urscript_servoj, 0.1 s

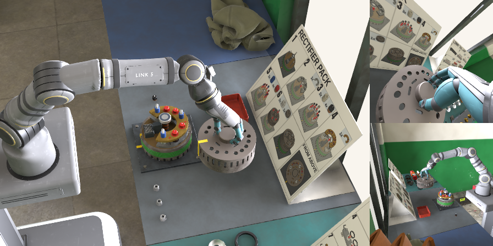R joints 44 31 46 77 -53 58 58, 584 -165 198, 0 1 -100, 70 -71 -1, 31, tips 12 14 105, 21 58 106, 4 57 106. Torso joints 495. Base. Camera 315 -1001 1279, 12 64 -76, 98 -21 -2
servoj([0.7688, 0.5488, 0.7957, 1.3422, -0.9229, 1.0036, 1.0075])
rq_move(158)
set_thumb([0.012, 0.014, 0.105])
set_index([0.021, 0.058, 0.106])
set_middle([0.004, 0.057, 0.106])
set_torso([0.495])
set_base([0.000, 0.000, 0.0000])

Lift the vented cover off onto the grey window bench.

servoj([0.7257, 0.6716, 0.7433, 1.2446, -0.9779, 0.9653, 0.9927])
rq_move(205)
set_thumb([0.014, 0.033, 0.101])
set_index([0.019, 0.047, 0.103])
set_middle([0.005, 0.049, 0.103])
